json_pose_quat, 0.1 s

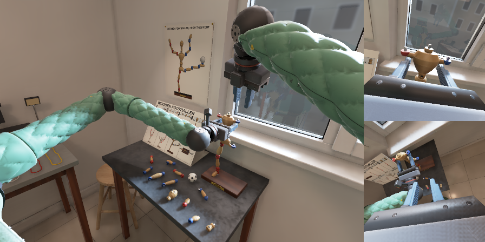R 726 -176 474, 39 16 -91, -8 -97 -21, 29. L 886 -52 310, 100 2 0, 2 -100 0, 66. Camera 216 -413 630, 66 63 -39, 70 -72 2
{"right": {"position": [0.726, -0.176, 0.474], "rotation": [0.094, -0.975, 0.062, -0.193], "gripper": 0.029}, "left": {"position": [0.886, -0.052, 0.310], "rotation": [0.007, -0.706, -0.004, -0.708], "gripper": 0.066}}

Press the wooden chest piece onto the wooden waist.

{"left": {"rotation": [0.007, -0.707, -0.004, -0.707], "gripper": 0.068}}
